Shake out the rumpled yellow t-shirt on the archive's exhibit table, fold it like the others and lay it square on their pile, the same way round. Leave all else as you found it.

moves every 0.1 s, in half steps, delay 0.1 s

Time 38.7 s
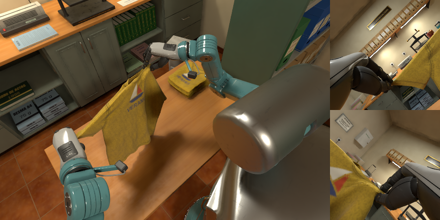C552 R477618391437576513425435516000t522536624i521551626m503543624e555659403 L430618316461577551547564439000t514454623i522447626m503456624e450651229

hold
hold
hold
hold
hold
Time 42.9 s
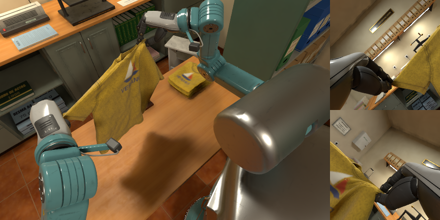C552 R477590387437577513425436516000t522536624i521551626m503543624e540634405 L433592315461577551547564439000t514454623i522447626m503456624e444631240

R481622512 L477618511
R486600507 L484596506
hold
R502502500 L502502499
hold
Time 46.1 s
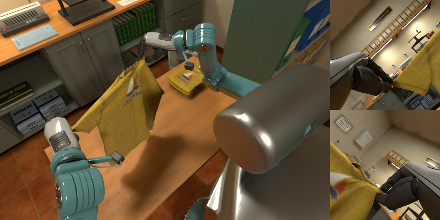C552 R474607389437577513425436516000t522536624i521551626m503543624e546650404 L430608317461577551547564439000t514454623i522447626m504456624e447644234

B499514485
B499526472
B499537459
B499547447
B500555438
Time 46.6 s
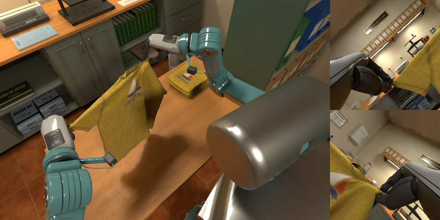C552 R480607386439577521428436525000t521536624i521551626m503543624e553650392 L427608320468577555540564434000t514454623i522447626m504456624e434644235

B500561432
B500564429
B500564428
B501563429
B501559433
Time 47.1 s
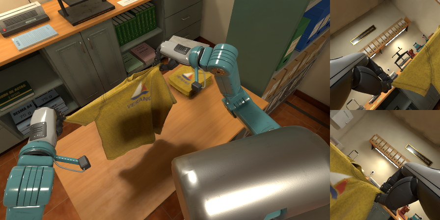C552 R490607377447576536437436543000t521536624i521551626m503543624e563650364 L421608328483577562521564426000t514454623i522448626m504456624e406644245

B500552441
B499544450
B499534461
B499523474
B500511487
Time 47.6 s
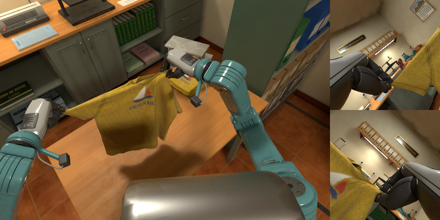C552 R495607371454577545445436554000t521536624i521551626m503543624e564650345 L419608334495577564507564424000t514454623i522448626m503456624e390644254

hold
hold
hold
hold
hold
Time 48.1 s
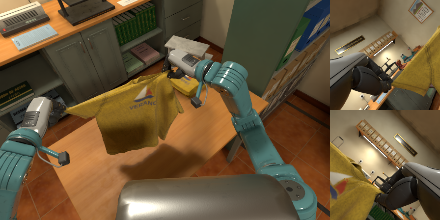C552 R495607371454577545445436554000t521536624i521551626m503543624e565650345 L419608335495577564507564424000t514454623i522448626m503456624e389644255

hold
hold
hold
hold
hold
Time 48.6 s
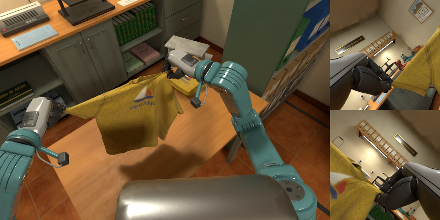C552 R495607371454577545445436554000t521536624i521551626m503543624e565650345 L419608334495577564507564423000t514454623i522448626m503456624e389644255

hold
hold
hold
hold
hold
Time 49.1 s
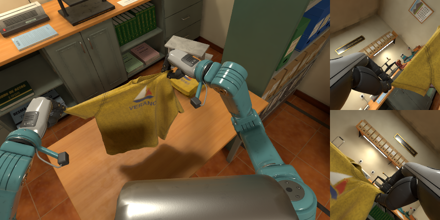C552 R495607371454577545445436554000t521536624i521551626m503543624e565650345 L419608335495577564507564423000t514454623i522448626m503456624e389644255

hold
hold
hold
R499500506 L497500505
R497500512 L493500511
R496500516 L492500515
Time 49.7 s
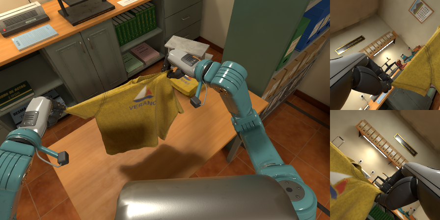C552 R495607372454577545445436554000t521536624i521551626m503543624e564650345 L419608336495577564507564423000t514454623i522448626m504456624e389644255

R496500516 L492502515
R494502517 L492502517
R493504521 L489504520
R490504526 L486502525
R489504530 L485502529502500500500
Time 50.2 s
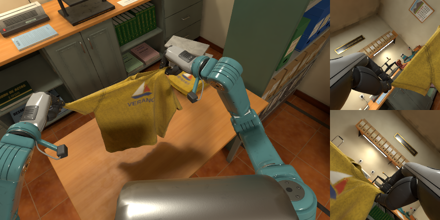C552 R493608377454577545445436554000t521536624i521551626m503543624e564650345 L416609341495577564507564423000t514454623i522448626m504456624e390644257

R487506536 L484502533
R486508540502500500500 L481506539
R483508545 L479506546
R480508551 L476508550502500500500
R479506553501502502500 L475506552
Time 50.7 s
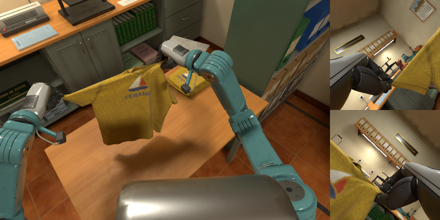C552 R489610388454576545445436553000t521536624i521551626m503543624e562650345 L411610352495576564507565424000t514454623i522448626m504456624e393645261

R479506555 L475506554
R478506556 L472502555
R478508556 L472504555504498501500
R479508553 L473504551
R482506549 L476506548
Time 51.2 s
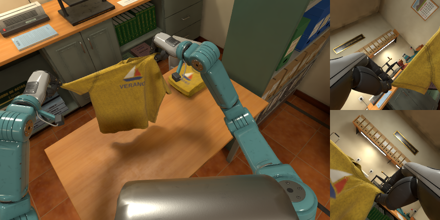C552 R483611402454576546446435553000t521536624i521551626m503543624e557648345 L405612366494576565507565425000t514454623i522448626m504456624e396643267

R483504545501500502500 L479504544
R483504543 L480502540
R487506538502502500500 L481500535502500500500
R488504532 L482502531
R489502528502500500500 L484502525
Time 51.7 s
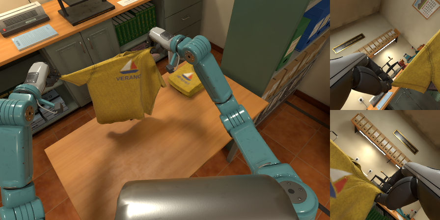C552 R479613413453575546447434553000t521536624i521551626m503543624e553644346 L400613376495575566507566425000t514454623i522448626m504456624e399640272

R492502525 L487502521
R493502521 L490502518502500500500
R494502517 L490500514
R497502514 L491500512
R497500512 L493500511
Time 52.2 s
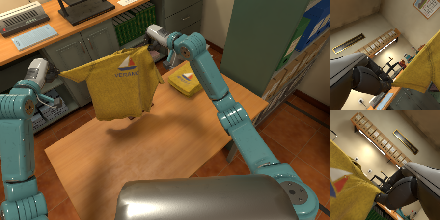C552 R477614418453575547447434553000t521536624i521551626m503543624e551642346 L397613381494575566507566426000t514454623i522448626m504456624e401638274

R500500508 L497500505
hold
hold
hold
hold
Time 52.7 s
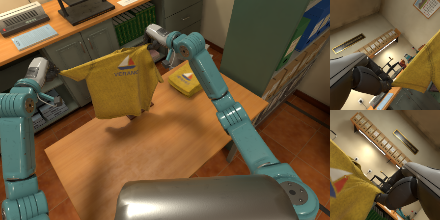C552 R476614419453575547447434553000t521536624i521551626m503543624e551641346 L397613382494575566507567426000t514454623i522448626m504456624e401638275

hold
R502504500 L499504498
R502508499 L499510496
R505514497 L497516495
R507516496 L498518493498500501500
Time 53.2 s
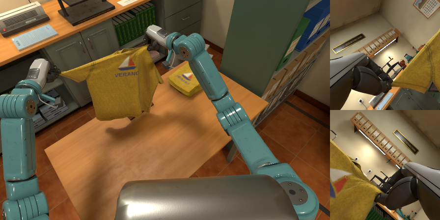C552 R476615418453575547447434553000t521536624i521551626m503543624e551643346 L397615381494575566507567426000t514454623i522448626m504456624e401639274

R508522494 L500522490
R506526491498502500500 L501526486
R508534485497500497500 L505532481496500499500
R511536480497500497500 L506536475494500499500
R517540473497500497500 L509538469494500499500
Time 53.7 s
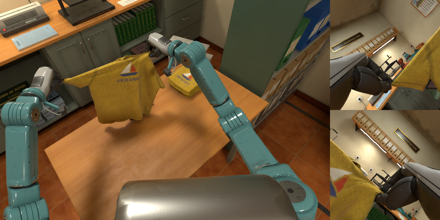C552 R478623415454576546446435554000t521536624i521551626m503543624e554649344 L399623378494577564507564424000t514454623i522448626m504456624e400645270

R520540468495498495500 L512540466494502501500
R519540465495498495500 L515542464494502501500
R519540465495498495500 L515542462494502499500
R517538465495498495500 L515542464492502498500
R519538465495498495500 L514542466492502500500
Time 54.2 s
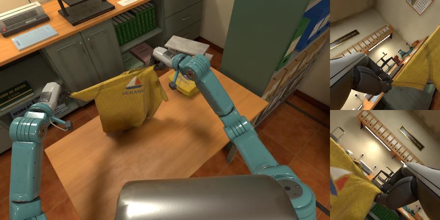C552 R482633406456580542443439555000t521536624i521551626m503543624e561658341 L403634369495580560506560421000t514454623i522448626m504456624e398653263

R518540467493500494500 L514540466492502500500
R518542467493500494500 L515538464492502500500
R518542467495498495500 L515538462492502498500
R521542466495498495500 L515538462492502498500
R521538466493498494500 L515538462492502500500
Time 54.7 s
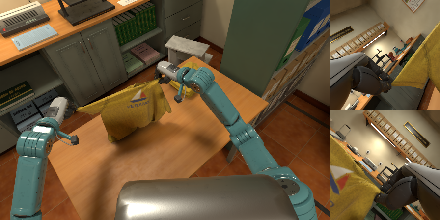C552 R486644397459583538439444557000t521536624i521551626m503543624e567665337 L407644360497583555505555417000t514454623i522448626m504456624e396659255

R520536468494498492500 L515538462492502500500
R520536468494498492500 L513540462492502500500
R519538465493498494500 L511540464490502500500e490510465
R517538463495498495500 L511540464490500500500e490508465
R518538461495498495500 L513538462492502500500
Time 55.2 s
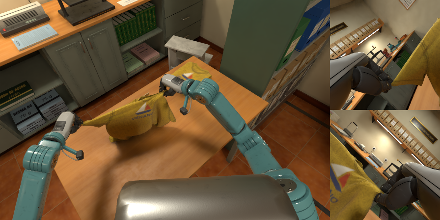C552 R491653388463587533436450558000t521536624i521551626m503543624e573670332 L411654351498587549504549413000t514453623i522448626m503456624e394662247

R519536463495498495500 L515536462492502500500
R518534467495498495500 L515532464492502500500
R515530473495500495500 L514530468
R511526478495500495500 L511526472494500499500
R510520482 L508518477494500499500
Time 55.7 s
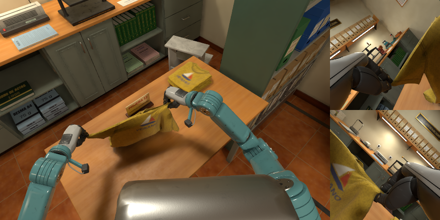C552 R494662380466589530433455559000t521536624i521551626m503543624e579674327 L415663342499590545503545411000t514453623i522448626m503456624e394665239

R508516483497498495500 L504512482
R507512487 L503512486496502501500
R507510489 L503510488
hold
hold
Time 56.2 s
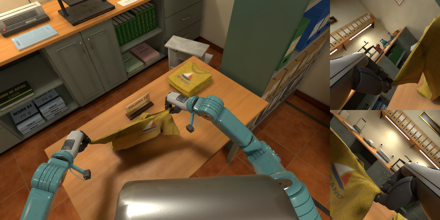C552 R495665377468590528432457559000t521536624i521551626m503543624e581675326 L416665339499591542502542409000t514453623i522448626m503456624e394666237

hold
hold
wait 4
R503504497498500500500 L499504494
R506508493499500498500 L502506492498500500500
R507510489499500498500 L505510489496500499500
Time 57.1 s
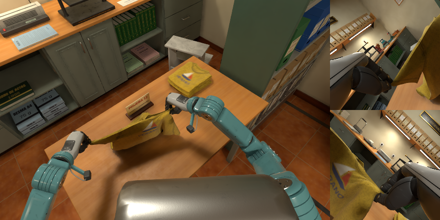C552 R496666376468591528431458559000t521536624i521551626m503543624e581676325 L417666339499591542502542409000t514453623i522448626m503456624e394666236

R509512488497498497500 L507514487496502501500
R512516484495498495500 L509518481494502501500
R515522479495498495500 L511520478494502501500
R515528473496498493500 L514524475492502500500
R514532468496498493500 L515528471492504500500
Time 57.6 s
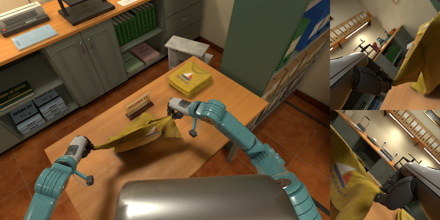C552 R499671372471593524429463559000t521536624i521551626m503543624e585677323 L419671334500593537500537407000t514453623i522448626m503456624e394667233

R514536466494496492500 L516532469490504500500
R516538467494496492500 L516536467490504500500
R519540465494496490500 L518540467490504500500
R519542465492496490500 L518542467490504500500
R519542465492496492500 L519542465487504501500
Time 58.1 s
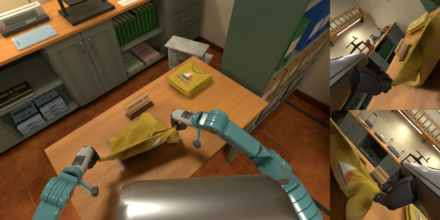C552 R502680363477596518425471559000t521536624i521551626m503543624e590679317 L424680326501595530497530405000t514453623i522448626m503456624e394669227

R519542463492496492500 L517540463487504501500
R519540461494494490500 L515540462489504502500
R519538461494494490500 L515542462490506500500
R519538463494494490500 L517542463490506500500
R519540465494494492500 L519540463489506502500
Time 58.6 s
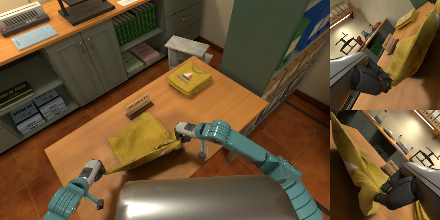C552 R507691353483598512420479557000t521536624i521551626m503543624e596680311 L429691316502598521493521403000t514453623i522448626m503456624e394669220

R517540465494494492500 L519538465489506502500
R515540464494496490500 L517538465489506502500
R515540462494496490500 L515538464489504502500
R516538461494494490500 L514540466489504502500
R516536461494494492500 L515538464489506502500
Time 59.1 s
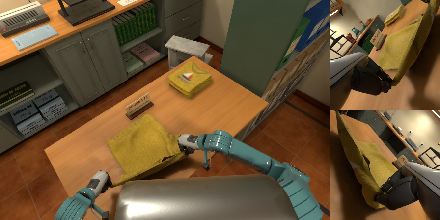C552 R511702343491599506416489553000t521536624i521551626m503543624e601680306 L434702307502599512488512401000t514453623i522448626m503456624e395670215

R517534463494496492500 L516536461489506502500
R518532461494496490500 L516534459489504502500
R518528461494496490500 L516530461489502502500
R517524465496496491500 L513526464491502502500
R515520471496498493500 L511520470491502502500
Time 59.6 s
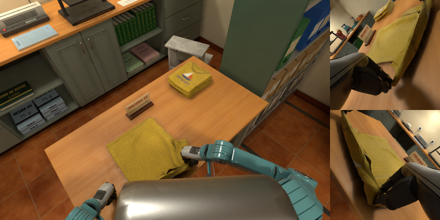C552 R515709334497600502414496551000t521536624i521551626m503543624e605680301 L437709298501600504485504401000t514453623i522448626m503456624e396670209

R514516477497498495500 L510516476494502501500
R511514480497498495500 L509512481494502501500
R510510484 L506508485496502501500
R507508487 L505506487
R504504493499500498500 L502504490
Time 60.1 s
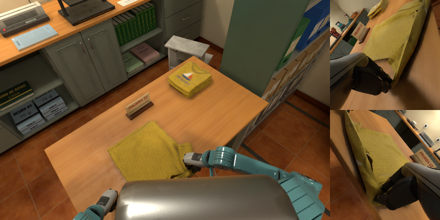C552 R518712330500600500414499550000t521536624i521551626m503543624e607679298 L439712293501600500484500401000t514453623i522448626m503456624e397670207

R503502497
hold
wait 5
R500500498t498529487m502495496 L500500500t505477487i497523489m502507496
R499500498t496517493i499489495m501504499 L501500502t503490494i498511495m501497499
R499500498t494496499i500509500m499520503 L503500503t502513501i499491500m500482502
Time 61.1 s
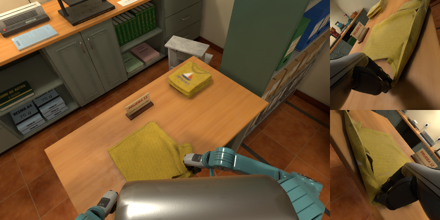C552 R518712329500600500414500550000t522536624i521551626m503543624e607680298 L440712293501600500483500401000t514453623i522448626m503456624e397670207

Rt494483500i500522499m500528502 Lt502525502i500482500m500472502
Rt494479501i500523499m501528502 L500498500t502527503i499479499m499476503
R498498500i500520499m502517499 L498496500t500525501i499482498m501487500
Rt499493500i500508500m501507499 Lt500511500i500491499m501492500
Ri500501500 L500498500i500497500
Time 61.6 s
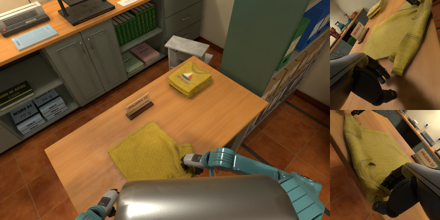C552 R517712329501600500414501550042t515518625i521576625m504575625e606680298 L440712293500600500484500401038t515480625i521425625m503430625e397670208

hold
Lt500499500
hold
hold
R500492500 L498492500
R502482500 L499482498
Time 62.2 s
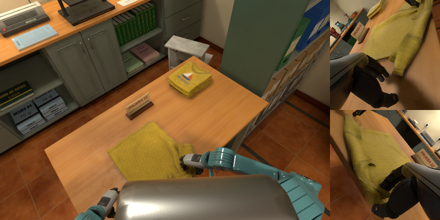C552 R517711329501600500414501550043t515518624i521576625m504576625e606680298 L440711293500600500484500401042t515482624i521424625m504425626e397670208

R504468501 L497470497
R503458503 L496460499
R505458505 L499456498
R505474505 L502466499
R501490502 L502482500
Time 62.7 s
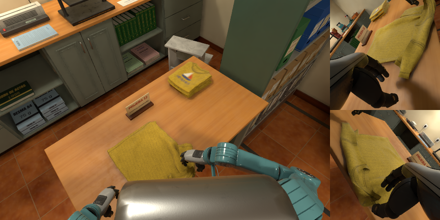C552 R518703330501600500414501550043t515518624i521576625m504576625e606678303 L439702293500600500483500401042t515482624i521424625m504425626e394667209

L502496500498500500500
hold
hold
hold
R499494506501500502500 L494492507502500500500
R494484515501502504500 L490484514504498501500
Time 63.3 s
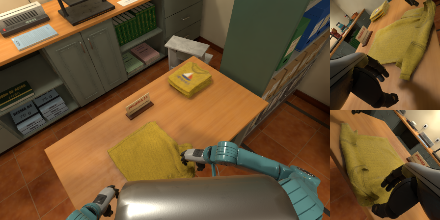C552 R518702330500600500414500550043t515518624i521576625m504576625e606678303 L439701293500600500483500401042t515482624i521424625m504425626e394667211

R489470528502506507500 L485472527506494499500
R482460541504508507500 L481464539509490498500
R473462553506512508500e461514528 L473462553511488498500
R464468563508516510500 L468466564512486501500
R455476567506518508500 L466476572510482500500
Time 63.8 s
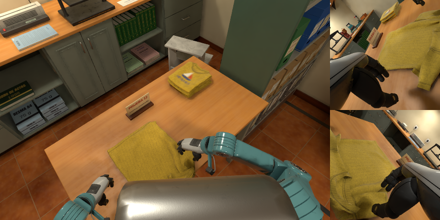C552 R512693342493600505419492558043t515518624i521576625m504576625e598680309 L434693305500600508492508401042t515482624i521424625m504425626e394668218

R451482568507518506500 L469484577508480500500
R448488570505520505500 L473492580508480502500
R448488572505520505500 L477494581508480502500
R444490571507520506500 L481496586508480502500
R440492570507520506500 L484500593508480502500
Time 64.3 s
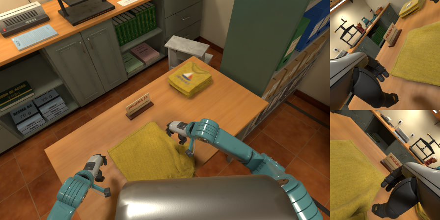C552 R499690360490599510430486570043t515518624i521576625m504576625e580682318 L427690326498599514510514401042t515482624i521424625m504425626e399674235

R440494572505520505500 L487498596508480502500
R442496572505520505500 L488494594508480500500
R447498566505518505500 L490492586508482502500
R456500553505514503500 L490496576506486501500
R468502538505510503500 L493498556504490501500
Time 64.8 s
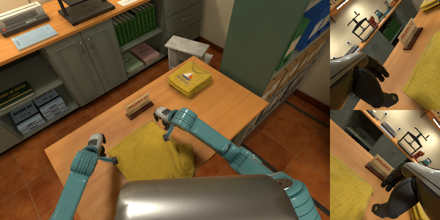C552 R484689378489598515443481580043t515518624i521576625m504576625e562680324 L423689349495598518526519405042t515482624i521424625m504425626e408674254

R480502524503508503500 L496498534504494501500
R491500512 L499500514
hold
L500500500
L500500500
hold
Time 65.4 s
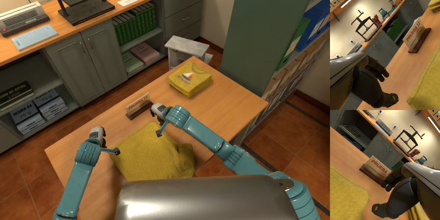C552 R482689381488598517446479582043t515518624i521576625m504576625e559679324 L423689354494598520528521406042t515482624i521424625m504425626e410674257

B499496503
B496486512
B493473524
B490460535
B488450543
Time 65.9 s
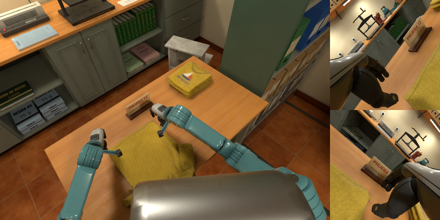C552 R482689380487598516441479578043t515518624i521576625m504576625e564679329 L426689349493598520534521408042t515482624i521424625m504425626e419674252

B486444548
B486443550
B487447547
B489454540
B492465531
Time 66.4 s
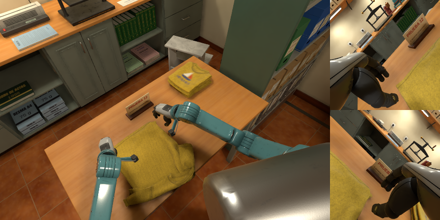C552 R487689380484598514428479566043t515518624i521576625m504576625e575679343 L436689339489598518549521416042t515482624i521424625m504425626e446674242

B495478520
hold
hold
R496500499 L496502499 B500500500
R495502505499500498500 L494502507498500500500
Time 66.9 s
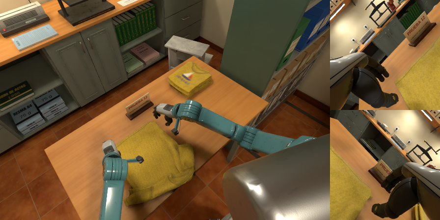C552 R486689380484598513426479564043t515518624i521576625m504576625e577679347 L437689337489598518553521418042t515482624i521424625m504425626e452674241

R490504514497502497500 L490504516497500497500
R472512524495502495500 L476514531493498494500
R458520531494504492500 L463522543491496494500
R456528537490504489500e450466513 L461528550489496493500
R460534538490504489500e456458520 L462532548488496491500
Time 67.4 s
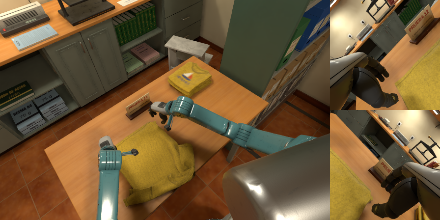C552 R479693386490599508426488566043t515518624i521576625m504576625e568674348 L431693346493599511555513418042t515482624i521424625m504425626e453669250

R467538535491504487500e459460517 L464536541488496491500
R473544528490504489500e458468504 L470540532490496491500
R478548522492504492500e464478496 L478546524491496494500
R484548517496504493500 L485550519493498496500
R489552512 L490554514497498497500
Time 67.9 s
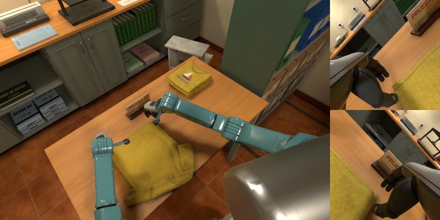C552 R473705393500600500428500569043t515518624i521576625m504576625e558666350 L424704353500600501558500419042t515482624i521424625m504425626e456663263

R494554509 L492554508
R497544505 L495542503
R500526502 L498528501
R500512500 L500514502
R500504500 L500506500
